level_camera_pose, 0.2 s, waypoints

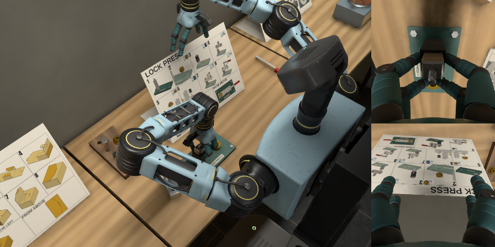R 15 820 1033, 0 100 0, -68 0 -73, 112, tips 19 -66 131, 19 66 131, -19 66 131, -19 -66 131. L 58 1072 756, 1 100 -3, -74 3 67, 27, tips 18 21 130, 19 -22 131, -19 -5 125, -19 6 125. Base. Camera 1156, 0 78 63, 100 0 0
R504705508500600500432500427112t500500500i500500500m500500500r500500500 L514768439501600497426503567027t500500500i500500500m500500500r500500500 B500500500

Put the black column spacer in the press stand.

L514769439501600497426502567012t500479492i500533484m500513493r500487493
